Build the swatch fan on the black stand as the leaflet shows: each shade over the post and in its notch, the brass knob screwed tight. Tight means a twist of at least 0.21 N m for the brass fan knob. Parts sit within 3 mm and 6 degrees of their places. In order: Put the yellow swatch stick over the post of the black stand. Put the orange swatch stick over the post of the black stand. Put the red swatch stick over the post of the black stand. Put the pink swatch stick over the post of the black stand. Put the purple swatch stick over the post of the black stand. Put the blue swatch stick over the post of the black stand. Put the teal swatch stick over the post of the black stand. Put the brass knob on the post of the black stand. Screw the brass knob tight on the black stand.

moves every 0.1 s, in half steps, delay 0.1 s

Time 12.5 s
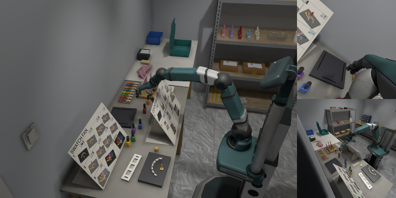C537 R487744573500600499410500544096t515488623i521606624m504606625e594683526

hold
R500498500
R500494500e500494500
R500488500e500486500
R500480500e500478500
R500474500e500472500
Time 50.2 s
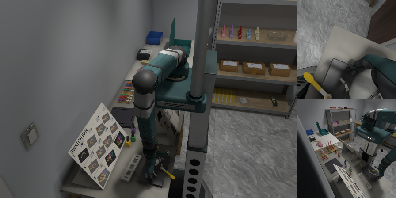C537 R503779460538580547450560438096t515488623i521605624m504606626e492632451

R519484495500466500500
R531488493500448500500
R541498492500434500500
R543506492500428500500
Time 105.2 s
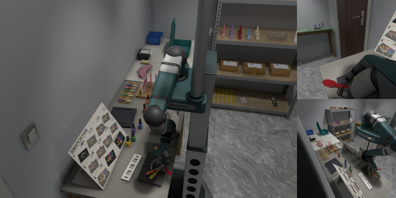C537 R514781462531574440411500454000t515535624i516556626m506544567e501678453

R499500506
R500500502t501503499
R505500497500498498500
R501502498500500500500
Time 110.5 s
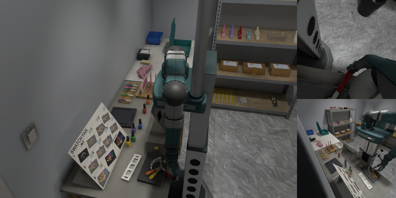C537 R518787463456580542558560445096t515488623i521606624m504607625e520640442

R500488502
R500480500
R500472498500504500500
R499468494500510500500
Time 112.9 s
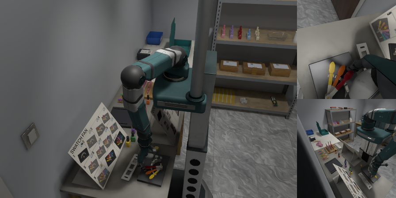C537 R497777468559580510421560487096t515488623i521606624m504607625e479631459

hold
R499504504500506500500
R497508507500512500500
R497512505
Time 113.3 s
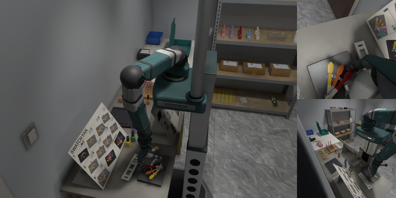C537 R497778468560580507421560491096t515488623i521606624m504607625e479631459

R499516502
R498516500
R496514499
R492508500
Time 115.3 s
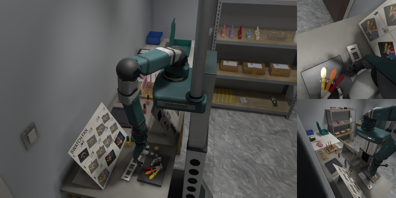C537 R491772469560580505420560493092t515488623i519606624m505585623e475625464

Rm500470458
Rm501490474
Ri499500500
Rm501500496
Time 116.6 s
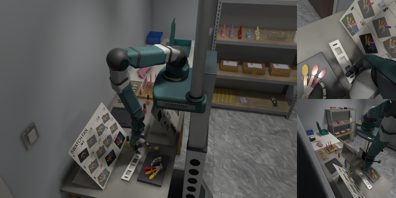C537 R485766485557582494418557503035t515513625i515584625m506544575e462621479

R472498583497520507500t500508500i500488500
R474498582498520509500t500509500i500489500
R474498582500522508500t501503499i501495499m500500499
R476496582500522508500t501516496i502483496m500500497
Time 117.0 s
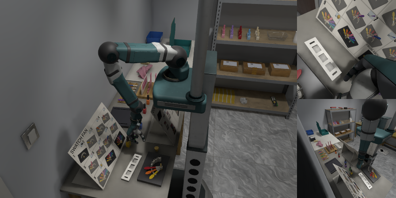C537 R479766502550585484416552515017t515524625i515569626m506544574e451623501

R478494583502520510500t500504499i500495499m500500499
R479496585502520510500t501515496i502485496m500500499
R477498587504522509500t500499501i500501501m500500502
R476498592504524509500t500494502i499507502
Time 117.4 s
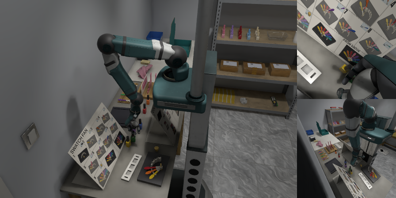C537 R473765518541588478417547529001t516535622i516558623m506544573e447623525

R478498598506524507500
R479500603506526509500t499494501
R480500607506526509500
R479500614508528508500
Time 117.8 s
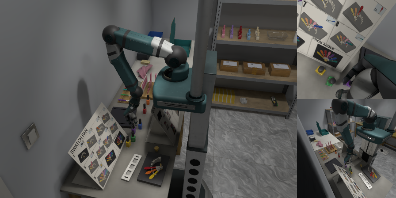C537 R468765538531591474421540546009t515529624i516564625m506544574e450622549

R479502622509530510500
R482504627509532510500
R485504631508532508500
R488502632508532508500
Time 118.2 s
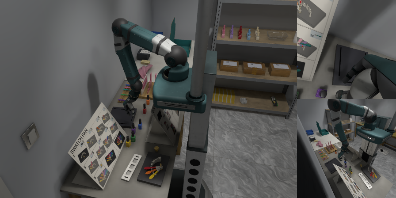C537 R463766563519594473431532564010t515528624i516564625m506544574e461621571

R490502632509532510500
R491504629509534512500
R493508629507534511500
R493508629507532511500
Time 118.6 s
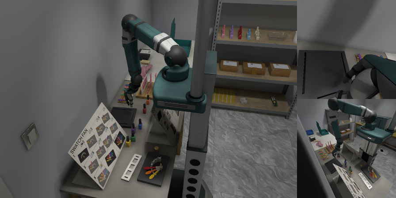C537 R459766590505597475447524581010t515528624i516564625m506544574e472621585

R495508628507532513500
R495510628508534515500
R497512628508534515500
R497512628506532515500
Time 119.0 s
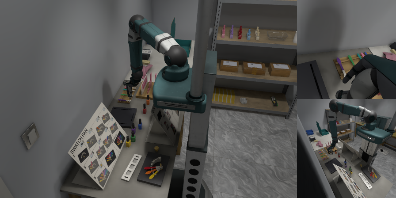C537 R457769618491597479466517593010t515528624i516564625m506544574e481626594

R498514626506532517500
R498516626506534519500
R497516626507534521500
R496514624507532521500
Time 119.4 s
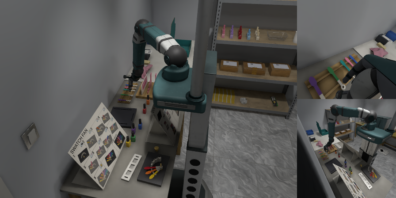C537 R456771646475596487489510599010t515528624i516564625m506544574e488635601

R500514621506530519500
R502516613506526519500
R499520595506522517500
R499528566503516512500
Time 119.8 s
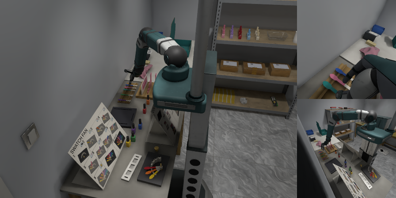C537 R454774672460592498510507599010t515528624i516564625m506544574e494649604

R499534539502510508500
R500524518
hold
hold
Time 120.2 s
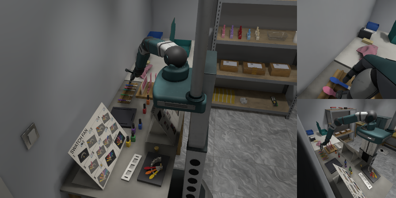C537 R454780682454589502518506598010t515528624i516564625m506544574e497662603

hold
R497518497
R495536497500500502500
R495548495
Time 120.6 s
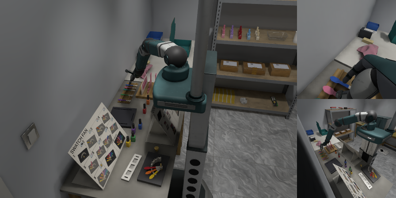C537 R454783682454589503517506598010t515528624i516564625m506544574e497664603

R497546497
R500538498
R500526498
R500518500
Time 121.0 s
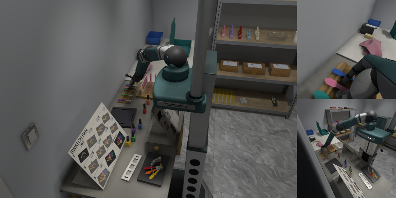C537 R453791681454589503517506598010t515528624i516564625m506544574e498676599

R500512500
R500508500
hold
hold
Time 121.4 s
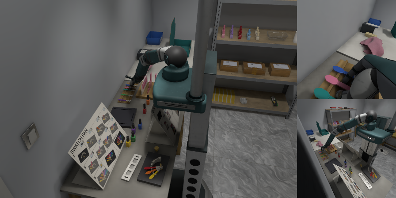C537 R453794681454588503517506598010t515528624i516564625m506544574e499681598

hold
Rt500505500i500496500
hold
Ri500496500
Rt500504500i500496500
Ri500496500
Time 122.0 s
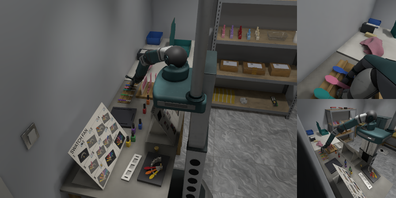C537 R453794681453588503517506598004t515533624i516561625m506544574e499681598

Rt500503500
Rt501503499i501496499m500500499
Rt501509497i502491497m500500497
Rt501514495i502486494
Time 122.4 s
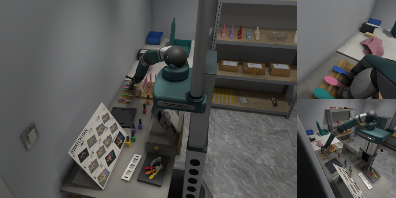C537 R453794681453588503517506598001t515535624i516558625m506544574e499681598

Rm500500497
Rt501513496i502487495m500500497
Rm500500497
Rt502514495m500500497
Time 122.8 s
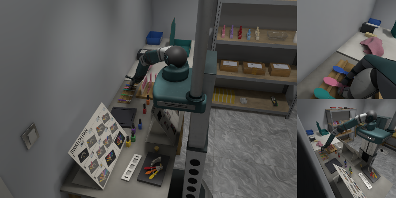C537 R453794681453588503517506598000t515536624i516556624m506544570e499681598

Rm500500497
hold
R500496500m500500497
R500492500
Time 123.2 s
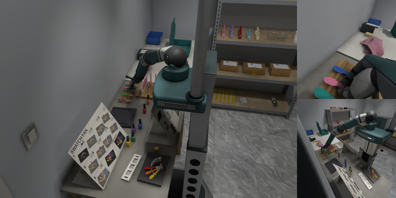C537 R453794681453588503517506598000t515537623i516557625m506544567e499681598

R500486502m500500497
R500478502
R500474500
R500472500
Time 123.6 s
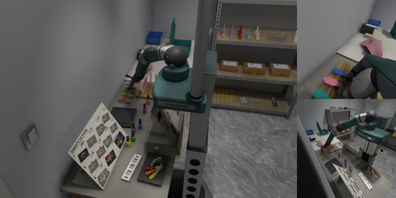C537 R453791681454588503518506598000t515537623i516557625m506544564e498677599

R500478500
hold
hold
hold
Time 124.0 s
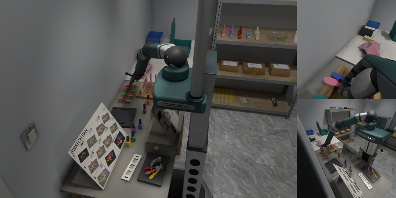C537 R453787682453588503518506598000t515537623i516557625m506544563e497671601

hold
R499480480497494495500
R497462453495488489500
R494460419494478483500
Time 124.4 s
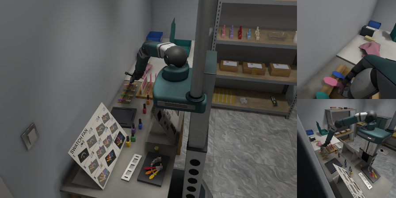C537 R453784679456590501515506599000t515537623i516557625m506544563e496667602

R493470389490468476500
R491474375487462472500
R491476373485460473500
R492476370486460475500
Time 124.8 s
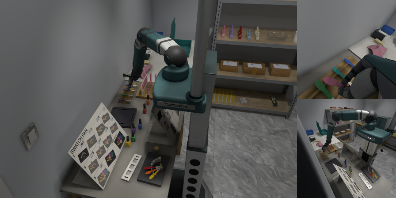C537 R453778655473595486493512599000t515537623i516557625m506544563e490647602

R494476368488458476500
R493478366491458479500
R493482366492460483500
R495486366494462485500
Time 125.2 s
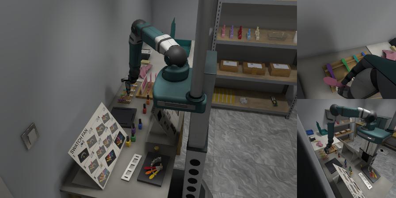C537 R453773627494597475467522592000t515537623i516557625m506544563e483633597

R497488365495464489500
R499488363498464490500
R501486364498464492500
R503482364499466494500
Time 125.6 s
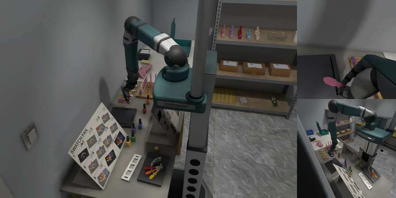C537 R454770599509596474446526580000t515537623i516557625m506544563e474625589

R506478365497466495500
R510476366497466497500
R514476365498468499500
R515480363498468500500
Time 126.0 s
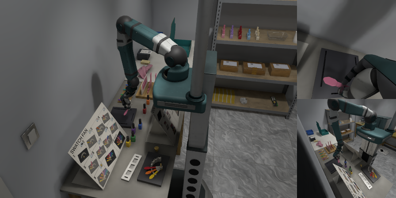C537 R457766572518596477429529564000t515537623i516557625m506544563e464620576

R515484363499468502500
R516490367497470505500
R516494373496472507500
R517500379496472509500
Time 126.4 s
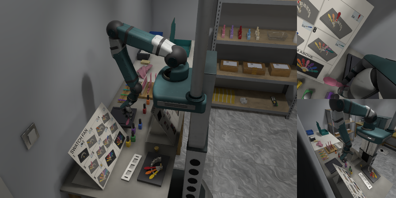C537 R461762545521596481415527545000t515537623i516557625m506544563e454619557

R516508385494474512500
R518514391493474514500
R519518395491476516500
R521520397490476517500t503513496m500501499
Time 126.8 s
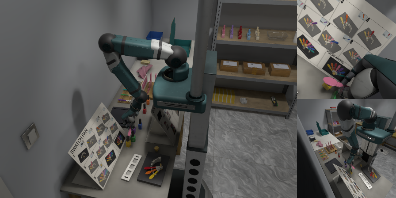C537 R464764523516597482406520527000t515537623i516557625m506544563e446627533

R523524398488476517500
R526526400484476518500
R526528401482476519500
R529530403480476519500
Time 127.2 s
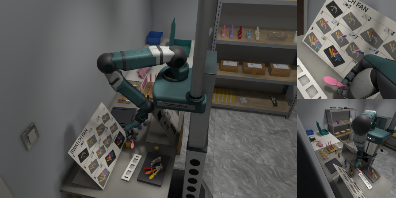C537 R469769502508596475401510508000t516537624i516557625m506545563e447640506

R533530404475476518500
R539528403471476517500
R545524403469474517500
R552520408466474514500
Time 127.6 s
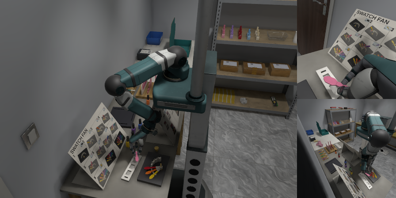C537 R476775481501591459401496489000t516537624i516557625m506545563e457656482

R562516414465474510500
R575508425470472503500
R586500437475470498500
R598492454488468491500
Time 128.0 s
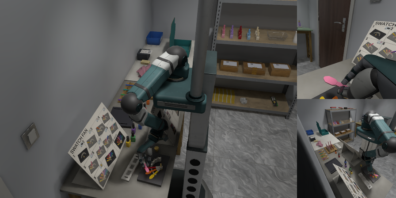C537 R490777463507581441405487471000t516537624i516557625m506545563e476669465

R604486472499468486500
R597488486509470484500
R583496495513474485500
R562510502514480489500
